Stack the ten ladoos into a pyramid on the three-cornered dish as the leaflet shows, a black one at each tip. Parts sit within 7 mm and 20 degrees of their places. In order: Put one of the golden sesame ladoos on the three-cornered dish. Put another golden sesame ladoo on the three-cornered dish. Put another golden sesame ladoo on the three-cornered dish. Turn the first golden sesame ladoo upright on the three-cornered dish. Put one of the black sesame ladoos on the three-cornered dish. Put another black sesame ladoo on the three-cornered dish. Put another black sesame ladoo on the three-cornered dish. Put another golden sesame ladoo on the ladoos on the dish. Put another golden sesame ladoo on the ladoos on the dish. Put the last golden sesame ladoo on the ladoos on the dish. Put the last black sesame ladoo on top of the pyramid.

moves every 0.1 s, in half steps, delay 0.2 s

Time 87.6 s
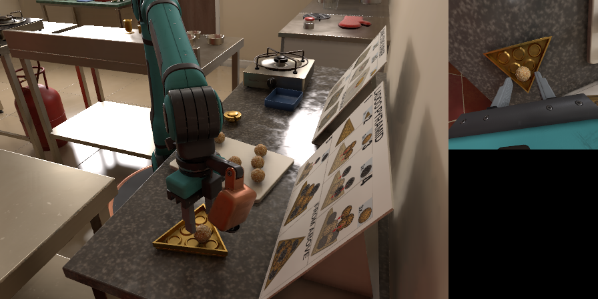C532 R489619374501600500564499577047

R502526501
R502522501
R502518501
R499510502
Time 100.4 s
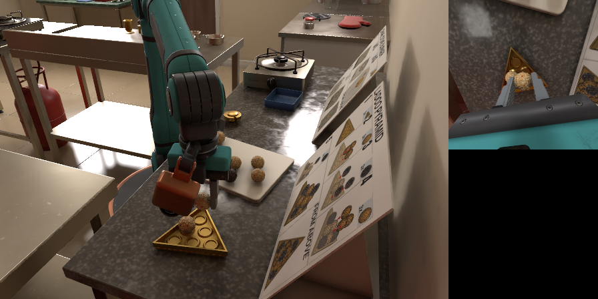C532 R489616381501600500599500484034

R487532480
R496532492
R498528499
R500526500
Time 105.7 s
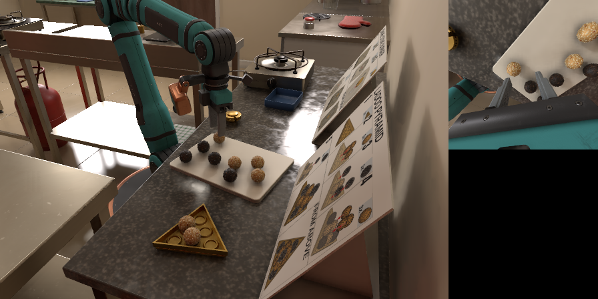C532 R497617463500600499538499407051

R504532508
R500530503500500500500
R499524502
R500518500
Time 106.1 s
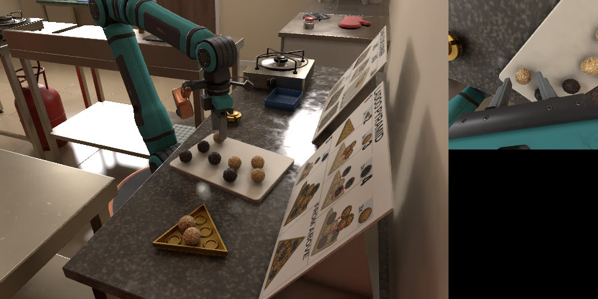C532 R498623468500600500534500406051

R502514501
hold
hold
R500500500
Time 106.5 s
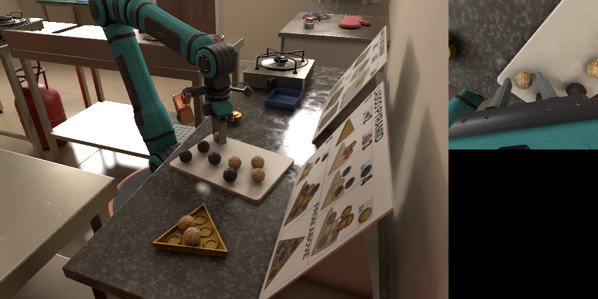C532 R498627468500600500535500406051

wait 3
R500498500500500500496
hold
hold
R500498503500500500496
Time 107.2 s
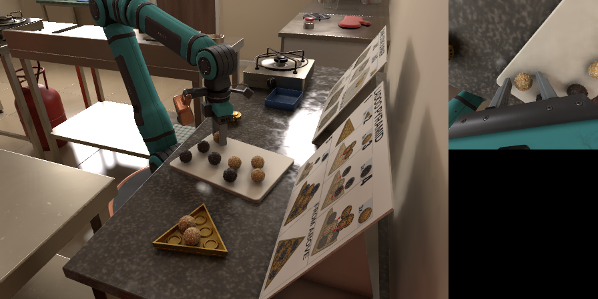C532 R498627468500600500535500406051

hold
R500498503500500500496
R500500500
R500500500500500500496
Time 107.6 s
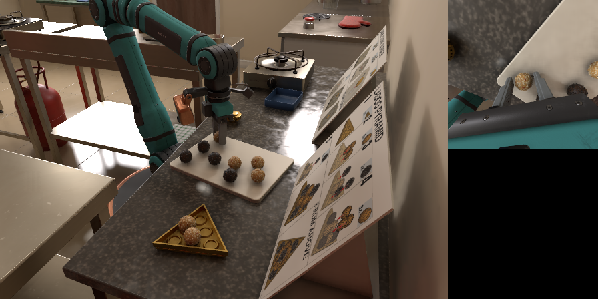C532 R498627468500600500535500406043

hold
R500498500500500500496
hold
hold
R502500501500500500496
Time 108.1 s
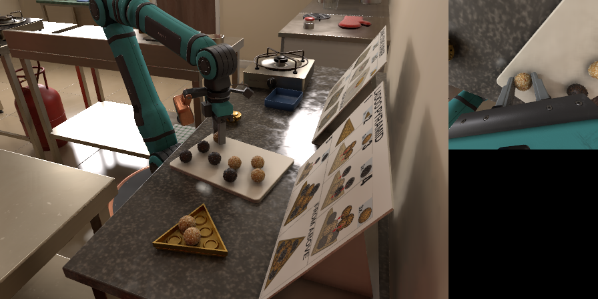C532 R498627468500600500535500406034

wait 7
R500490500
R500478500
R500462500
R500452497
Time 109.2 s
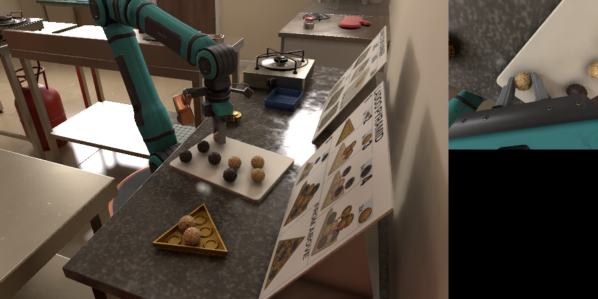C532 R498627468500600500535500406033

R498446483
R495448464
R494460438
R495472421
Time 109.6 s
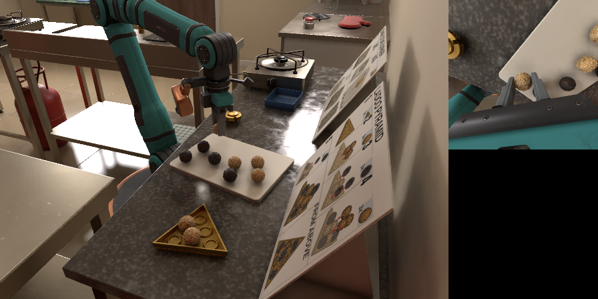C532 R497619466500600500535500406033

R495482411
R494488408
R493492407
R493494407
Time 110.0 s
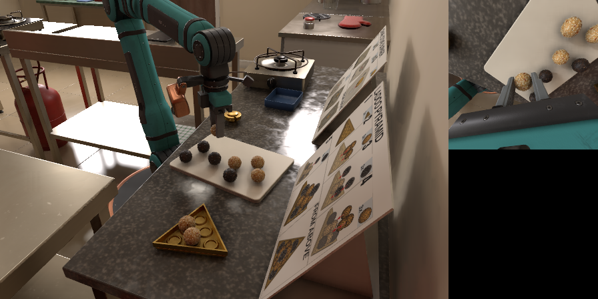C532 R496614452500600501535501406033

R492496408
R492496408
R493498407
R492498404
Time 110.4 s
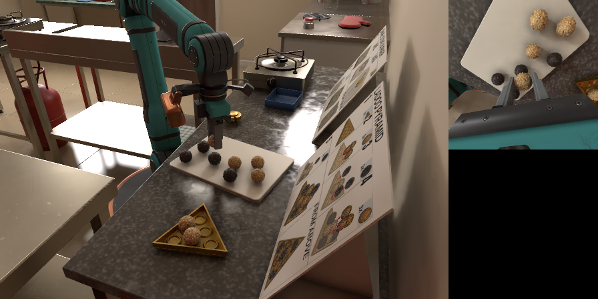C532 R495613436500600501535501406033

R492500404
R492500404
R493502407
R493502407
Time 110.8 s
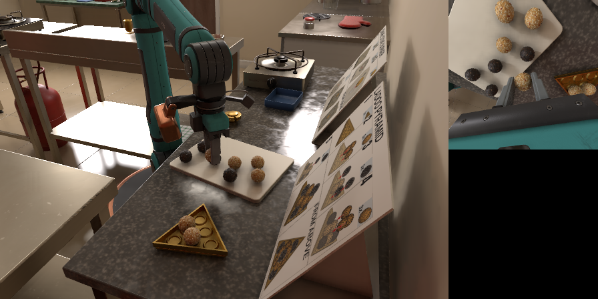C532 R494613419500600501535501406033

R493502407
R491504406
R490506407
R490508407
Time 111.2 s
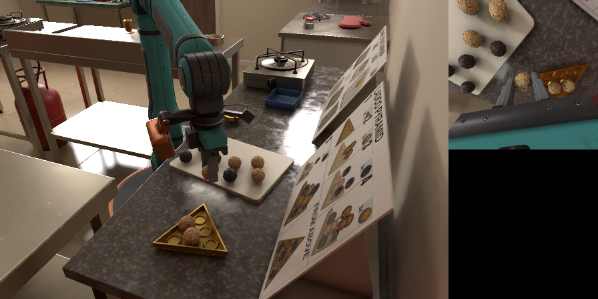C532 R493614403500600501535500406033

R489514412
R490518417
R492524434
R495528454
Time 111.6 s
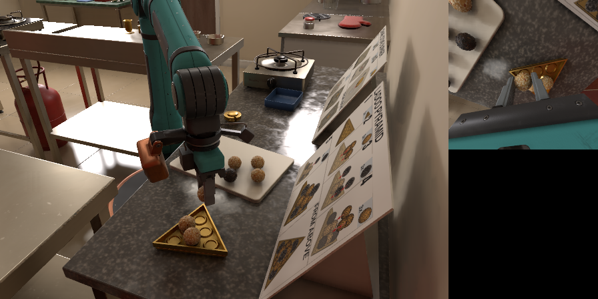C532 R491616386500600501535500406033

R497532475
R497532490
R500530497
R502526501
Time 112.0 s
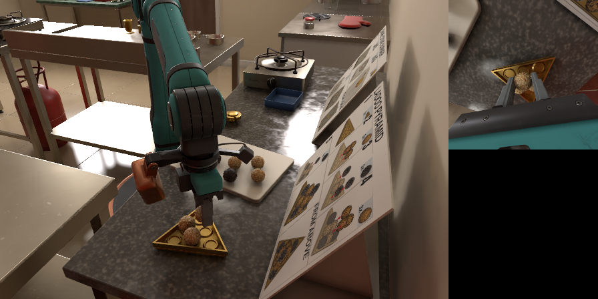C532 R491621378500600500535500406033

R502522501
R500518503
R498514503
R498510503
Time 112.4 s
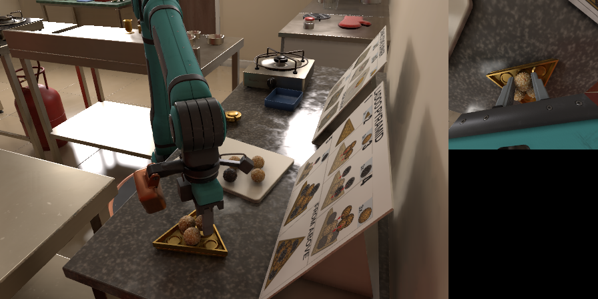C532 R491626378500600500535500406033

hold
hold
hold
hold
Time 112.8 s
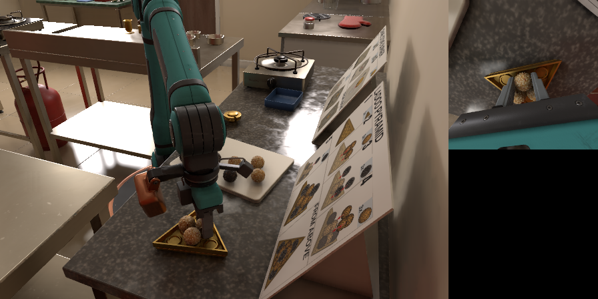C532 R491628378500600500535500406033

hold
hold
R499496502
hold
hold
R499498502500500500514
R500498503500500500511
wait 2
R499492502
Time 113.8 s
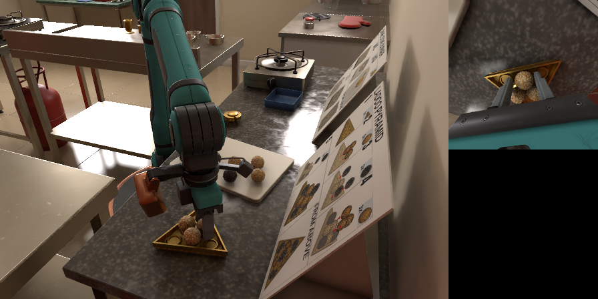C532 R491628378500600500535500406045

R499484502
R499472502
R499462502
R500456500
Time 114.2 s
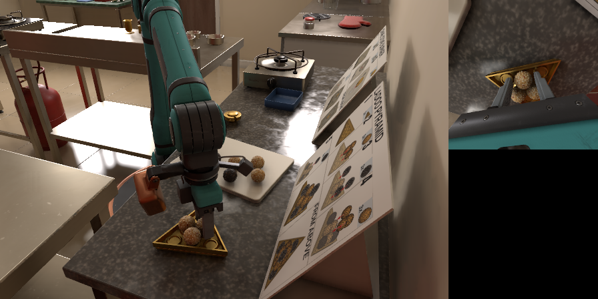C532 R491627378500600500535500406044

R500454500
R500464500
R499478502
hold
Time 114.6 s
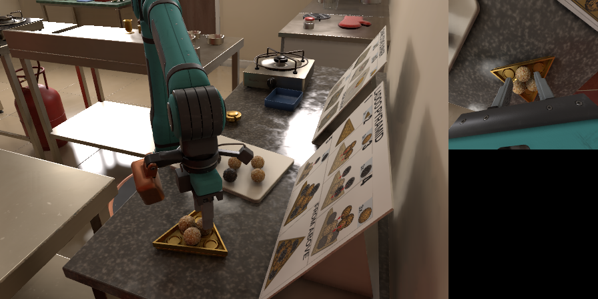C532 R491620378500600500535500406044

hold
hold
R498490516
R494484531498500499506
R489482552
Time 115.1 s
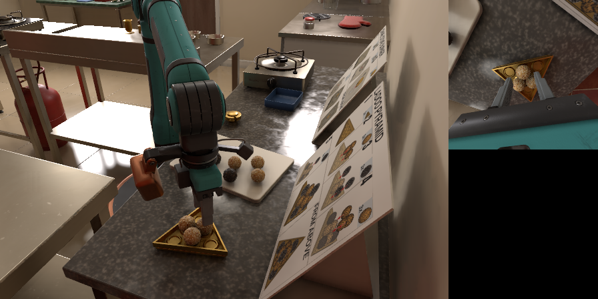C532 R490618378500600500535500406044

R485484566
R480488583
R478488596
R476490605
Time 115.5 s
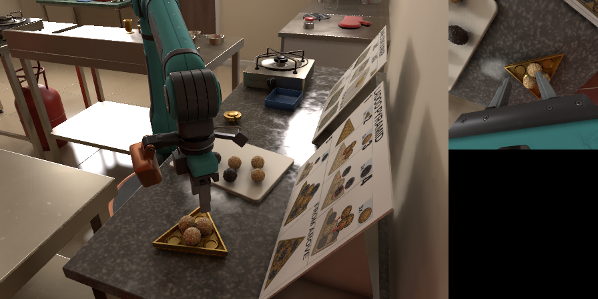C532 R489616387501600499535499406050

R475490609
R475492612
R475494612
R476496615
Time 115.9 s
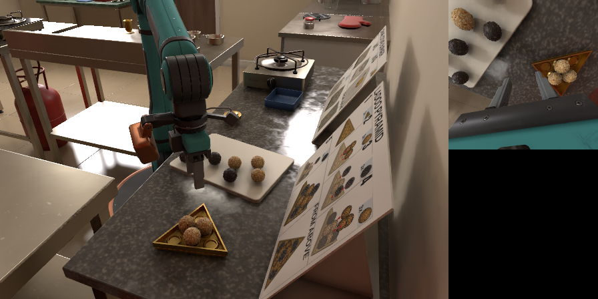C532 R484614405501600499535499406050

R473500615
R473504615
R474508611
R476512597502500501500
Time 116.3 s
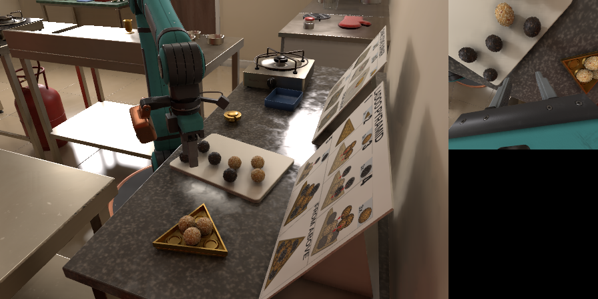C532 R480614424501600499535499406050

R480518580
R485528554
R490536530
R496538512
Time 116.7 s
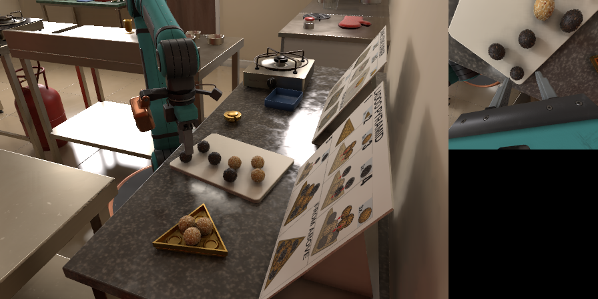C532 R476617441500600499535499406050

R499534504
R500528500
R499522502
R499518502
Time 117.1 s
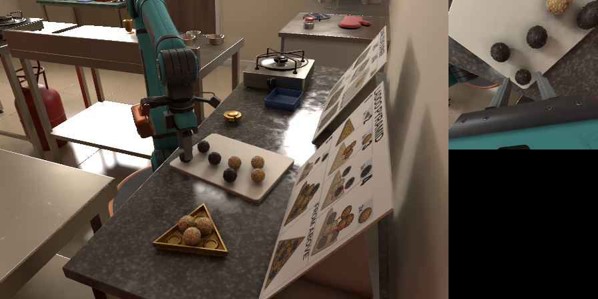C532 R475623443500600500535500406050

R500512500
R500508500
hold
hold
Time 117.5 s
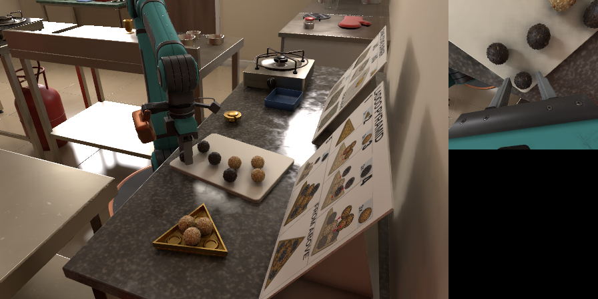C532 R475626443500600500535500406050

hold
R500484503
R499466502
R500446497500496500500
R500438490500490500500
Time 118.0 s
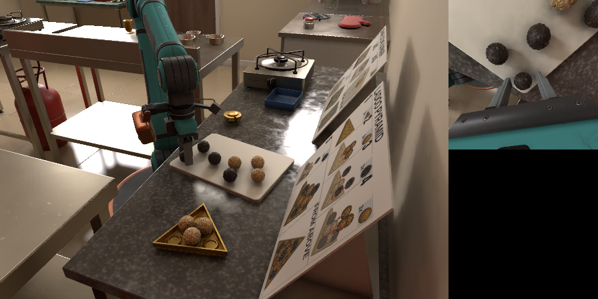C532 R475626443500600500535500406050

R505446474503478500500
R509460454506468499496
R511476446507460500500
R510488447507456500500
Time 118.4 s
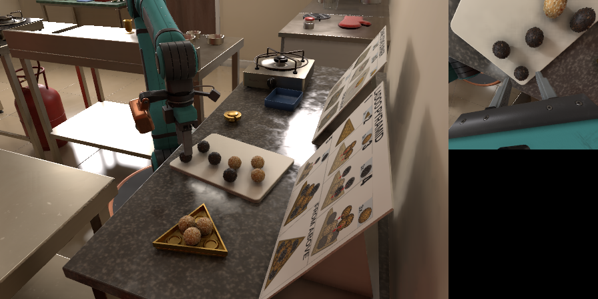C532 R475617441500600500540500408050

R508492453507454500500
R507492455507456500500
R505492456507456500500
R506492459506456499500
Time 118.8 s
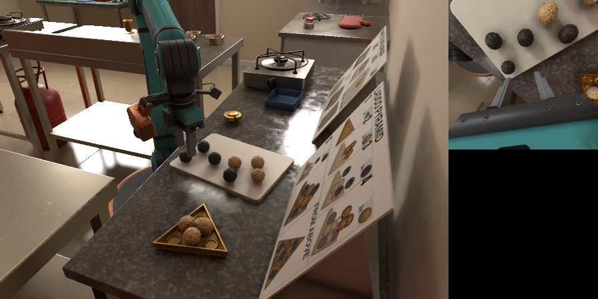C532 R477614432499600505562504421047

R505494461507456498500
R505496461507456498500
R505496461507456500500
R505498464507456500500
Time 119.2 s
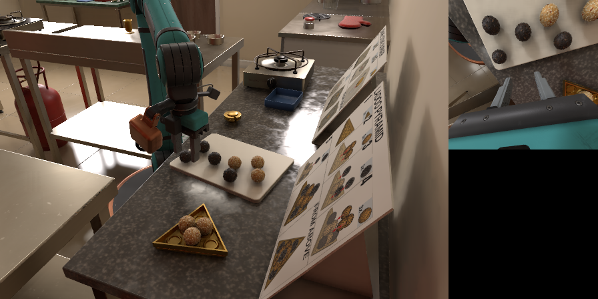C532 R478613425498600509580507441047

R507496465507456500500
R507498465507456500500
R505498464506456499500
R505498464506456499500
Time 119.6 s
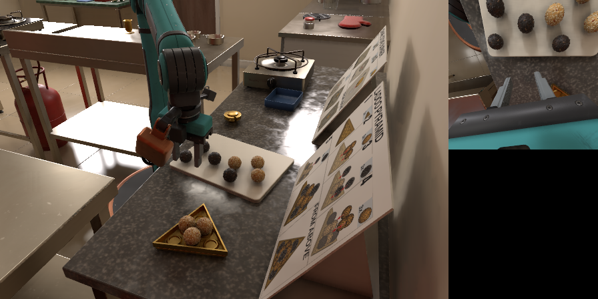C532 R479613418495599513593509465047

R504498465508456499500
R504498465507454500500
R502498464507454500500
R502500464506456499500
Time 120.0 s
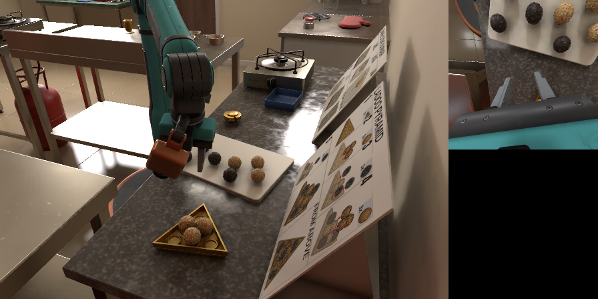C532 R480613411492599515599510492047

R503500462507456498500
R506500462508456499500
R506500459507456500500
R506500459507456500500
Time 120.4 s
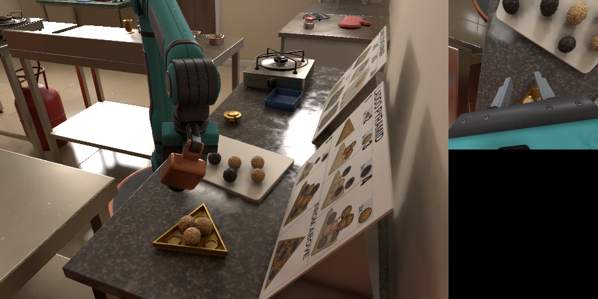C532 R480613405488598516598509519047

R504502458507456500500
R504502458506456499500
R504504455506456499500
R503504452506456499500
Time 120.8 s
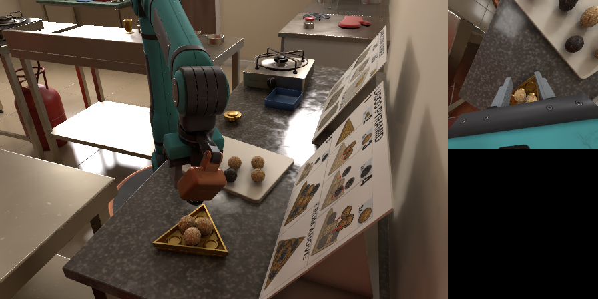C532 R481613397483597517589508545047

R504506448507456500500
R504510445507456500500
R503518447507460500500
R499528452506464499500
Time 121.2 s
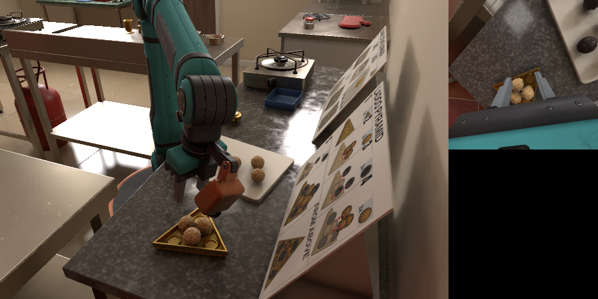C532 R482614389479596516574505567047

R496536469503476500500
R491536488
R490534503
R491530506
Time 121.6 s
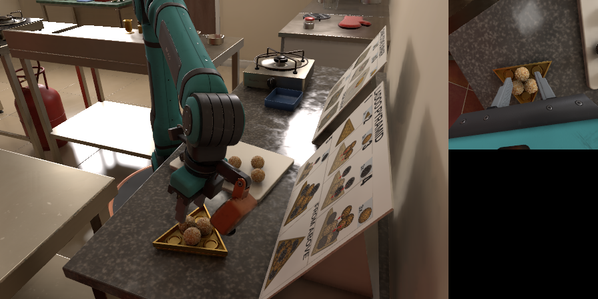C532 R482619380476596514557502582046

R492526507
R494520505
R495514504
R495508504
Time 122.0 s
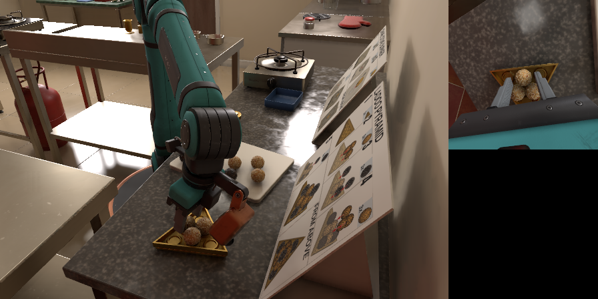C532 R481625380475596514556502583046

R498504503
hold
hold
hold
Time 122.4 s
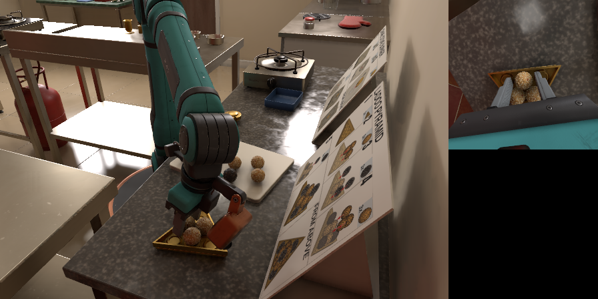C532 R480627381475596514556502583046

R499498502500500500496
hold
R499498502500500500496
hold
R500498500500500500496
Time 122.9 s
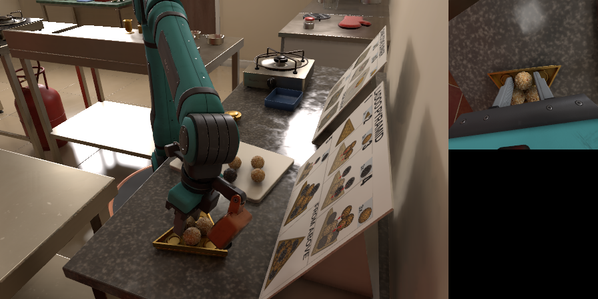C532 R480627381475596514556502583042

hold
R499498502500500500496
hold
hold
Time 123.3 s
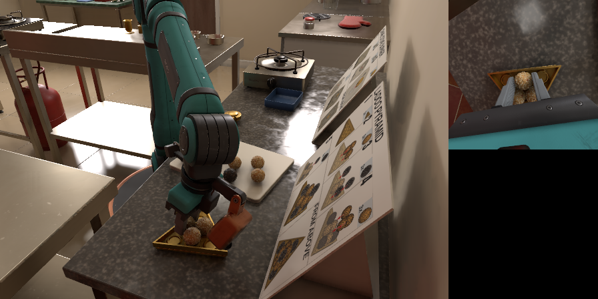C532 R480627381475596514556502583035

hold
R502494501498500496500
R502492501493502492500
R502492501490502487500
R502492501488502483500
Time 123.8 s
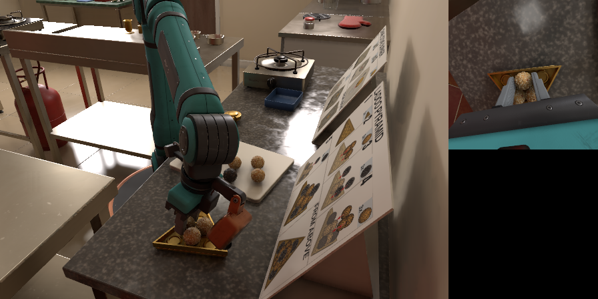C532 R480627381476596514556502583034

R502494501486502482500
R502496501484504478500
R500498500483504477500
R500498500481504473500
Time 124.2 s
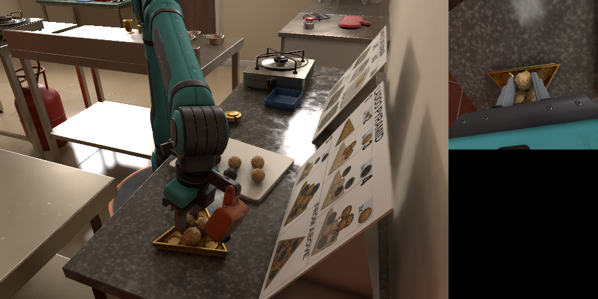C532 R480626381484598508557502582034

R500496500479504472500
R503498500477504470500
R503496500477504470500
R502496501477504470500
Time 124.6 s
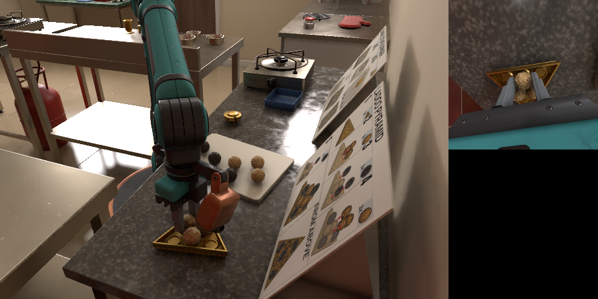C532 R480626380500600497559502580034

R500494500477504470500
R500496500477504470500
R502496501477504470500
R502496501479504472500
